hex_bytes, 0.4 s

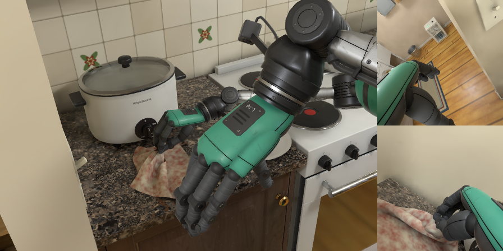R -103 603 822, -56 79 -24, -73 -61 -31, 0, tips 15 50 120, 21 56 125, 4 54 124, -12 51 122, -28 53 109. L 27 337 354, 0 100 0, 90 0 44, 96, tips 15 12 123, 21 -106 124, 4 -106 125, -13 -107 122, -28 -104 102. Camera 669, -3 54 84, 100 6 0

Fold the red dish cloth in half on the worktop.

8206837A184F7DC827FFF7FF8117FF8008008007FB7F4807800800800800800800800800800800800800000800800800800800800800800800800800800800800800
